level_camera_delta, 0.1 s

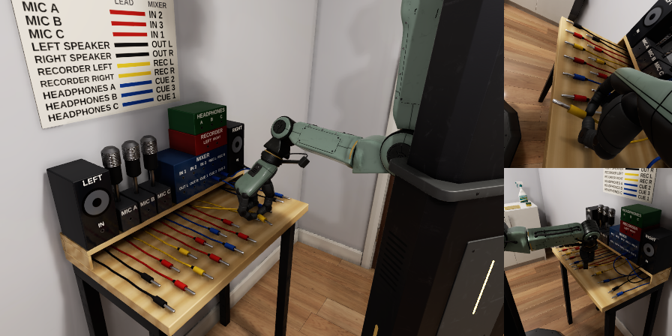R 23 496 804, 9 100 3, -88 9 -46, 0, tips 22 45 128, 26 65 130, 8 53 77, -14 50 69. Base. Camera 539, 1 39 92, 100 -2 0

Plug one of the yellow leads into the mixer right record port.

R491491507500532495500t501508496i501493496m500500499r500501498 B500500500
